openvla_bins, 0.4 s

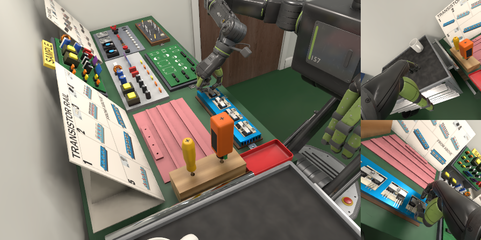R 107 -107 970, 10 73 68, -91 34 -23, 8, tips 18 31 106, 18 63 108, 7 44 73, -10 41 62, -22 40 57. L 273 7 407, 10 73 68, 87 -40 30, 96, tips 15 12 123, 21 -106 124, 4 -106 125, -13 -107 122, -28 -104 102. Base. Camera 1431, -10 -73 -68

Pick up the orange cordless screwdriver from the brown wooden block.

126 116 116 125 125 126 19 128 128 128 128 128 128 128 128 129 128 128 129 129 128 129 128 128 128 128 128 128 255 128 128 128 128 128 128 128 128 128 128 128 128 128 128 128 128 128 128
